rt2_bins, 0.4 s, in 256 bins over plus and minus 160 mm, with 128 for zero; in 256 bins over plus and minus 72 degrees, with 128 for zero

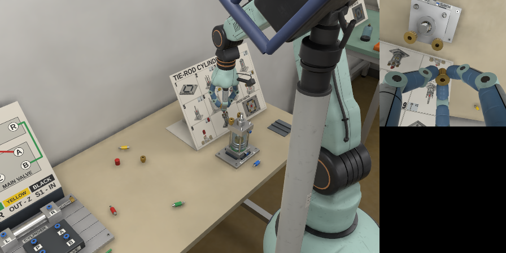R 453 -58 217, 0 0 -100, 12 99 0, 15, tips 0 -15 146, 13 7 147, -15 8 146. Base. Camera -308 653 916, 64 -47 -61, -60 -80 0

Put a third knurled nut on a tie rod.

0 98 117 127 128 128 128 255 128 128 128 128 128 128 128 128 128 128 128 128
